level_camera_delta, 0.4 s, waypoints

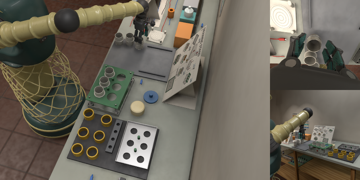R 31 1243 1297, 0 100 0, -52 0 -86, 65. Camera 1354, -1 82 58, 100 1 0

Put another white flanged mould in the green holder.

R499524501500499500500
